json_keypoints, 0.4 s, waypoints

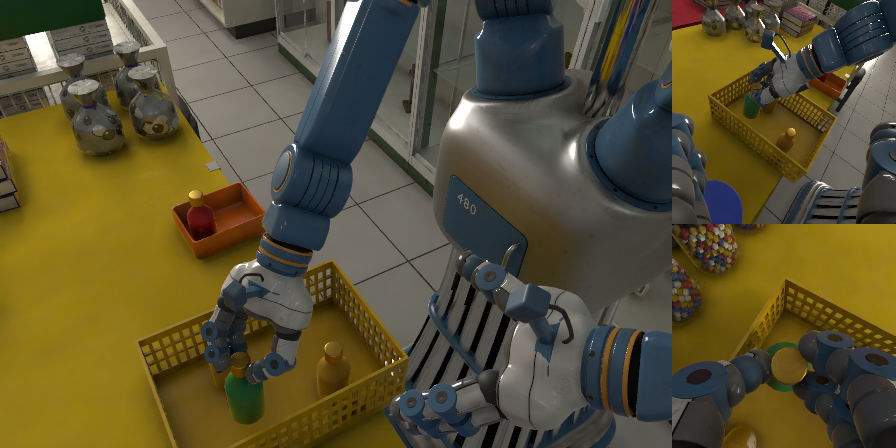R 617 93 167, 57 29 -77, 46 -89 0, 13, tips 0 -18 115, 17 19 117, -16 17 117. L 483 264 325, 41 -81 -42, -77 -55 31, 115, tips 0 72 116, 15 -71 117, -15 -71 117. Camera 705 465 726, -35 -63 -69, -87 49 0
{"right": {"points": [549.0, 58.0, 258.6, 609.9, 107.8, 166.5, 625.1, 78.1, 166.6], "thumb": [0.0, -18.3, 114.9], "index": [16.6, 18.6, 116.9], "middle": [-16.1, 16.8, 117.0]}, "left": {"points": [433.2, 361.1, 374.7, 430.6, 226.7, 345.3, 534.8, 301.2, 303.8], "thumb": [0.0, 72.0, 115.6], "index": [15.2, -70.7, 117.3], "middle": [-15.2, -70.7, 117.3]}}

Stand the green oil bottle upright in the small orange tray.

{"right": {"points": [543.7, 51.0, 320.7, 609.5, 92.1, 228.6, 617.9, 74.0, 228.7], "thumb": [0.0, -9.7, 110.4], "index": [13.6, 10.6, 112.9], "middle": [-14.1, 9.0, 113.1]}, "left": {"points": [432.8, 361.0, 374.9, 430.3, 226.6, 345.5, 534.5, 301.1, 304.2]}}
